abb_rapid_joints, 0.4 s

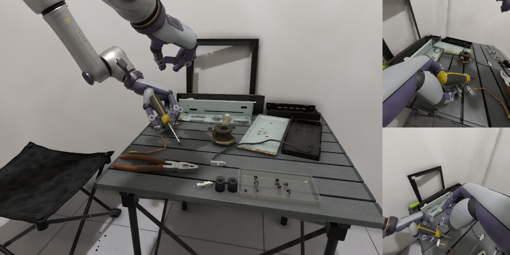R joints -18 66 115 19 -52 25, 560 -19 209, 27 55 -79, 92 -39 5, 16, tips 16 36 137, 24 71 138, 6 66 138, -11 30 86. L joints 17 95 62 -111 -35 83, 601 62 23, -30 -55 -78, -88 48 0, 30, tips 17 -29 136, 24 -73 137, 5 -79 137, -11 -28 70. Camera 145 -487 320, 66 63 -40, 69 -72 -1
T_ROB_R: MoveAbsJ [-17.6,66.1,114.9,18.7,-51.5,24.8], vmax, fine, tool0;
T_ROB_R: g_MoveTo 16.5;
T_ROB_R: Set_thumb [16.1,35.6,136.8];
T_ROB_R: Set_index [24.2,71.2,138.1];
T_ROB_R: Set_middle [5.5,66.0,138.2];
T_ROB_R: Set_ring [-10.9,30.1,86.1];
T_ROB_L: MoveAbsJ [17.0,94.6,61.6,-111.5,-34.9,82.8], vmax, fine, tool0;
T_ROB_L: g_MoveTo 30.3;
T_ROB_L: Set_thumb [16.9,-29.2,136.2];
T_ROB_L: Set_index [24.5,-73.3,137.3];
T_ROB_L: Set_middle [5.5,-78.8,136.9];
T_ROB_L: Set_ring [-11.0,-28.0,70.4];

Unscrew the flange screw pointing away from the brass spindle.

T_ROB_R: MoveAbsJ [-6.0,62.8,113.1,-18.0,-39.0,24.8], vmax, fine, tool0;
T_ROB_R: g_MoveTo 17.3;
T_ROB_R: Set_thumb [16.0,34.5,136.8];
T_ROB_R: Set_index [24.4,68.6,138.0];
T_ROB_R: Set_middle [5.5,68.6,138.2];
T_ROB_R: Set_ring [-10.9,31.0,88.6];
T_ROB_L: MoveAbsJ [17.1,95.2,61.3,-111.5,-34.6,82.6], vmax, fine, tool0;
T_ROB_L: g_MoveTo 15.3;
T_ROB_L: Set_thumb [12.8,-48.1,130.3];
T_ROB_L: Set_index [25.5,-70.2,136.3];
T_ROB_L: Set_middle [5.5,-61.7,129.9];
T_ROB_L: Set_ring [-11.0,-28.5,70.6];
